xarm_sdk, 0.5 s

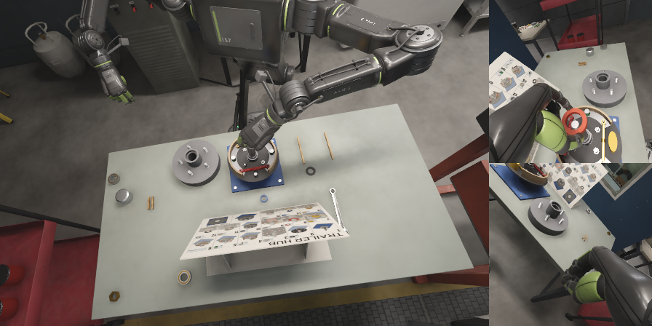R 323 -400 1014, 1 -1 -100, 76 65 0, 0, tips 15 46 122, 23 49 124, 5 47 121, -10 43 56, -22 42 51. L 411 117 1070, -18 -26 -95, -83 56 1, 27, tips 15 -17 124, 15 -74 125, 6 -45 63, -10 -43 56, -22 -41 51. Base. Camera 762 289 1761, -35 -21 -91, -29 95 -11
right.set_servo_cartesian([322.6, -400.1, 1013.9, 179.9, 0.7, 130.3])
right.set_gripper_position(0)
right.move_thumb(14.8, 46.4, 121.7)
right.move_index(23.0, 49.3, 123.6)
right.move_middle(5.2, 47.0, 120.7)
right.move_ring(-10.5, 42.9, 55.9)
right.move_little(-22.1, 41.8, 50.8)
left.set_servo_cartesian([410.8, 117.1, 1069.7, 179.7, -18.7, -123.8])
left.set_gripper_position(241)
left.move_thumb(15.0, -17.2, 124.4)
left.move_index(15.4, -74.1, 125.5)
left.move_middle(6.5, -44.6, 62.8)
left.move_ring(-10.0, -42.9, 55.9)
left.move_little(-21.8, -41.2, 50.6)
base.move(0.0, 0.0, 0.0)

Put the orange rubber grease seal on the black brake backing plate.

right.set_servo_cartesian([322.7, -400.0, 1013.9, 179.9, 0.7, 130.3])
right.move_thumb(23.1, 87.1, 91.6)
right.move_index(18.3, 29.3, 112.1)
right.move_middle(3.8, 31.5, 110.2)
right.move_ring(-10.7, 43.0, 55.8)
right.move_little(-21.7, 41.5, 51.2)
left.set_servo_cartesian([411.7, 117.8, 1012.7, 179.9, -19.1, -123.9])
left.set_gripper_position(104)
left.move_thumb(16.0, -31.1, 122.3)
left.move_index(17.0, -60.7, 123.4)
left.move_middle(6.5, -44.7, 62.7)
left.move_ring(-10.1, -43.2, 55.8)
left.move_little(-21.4, -41.3, 50.6)
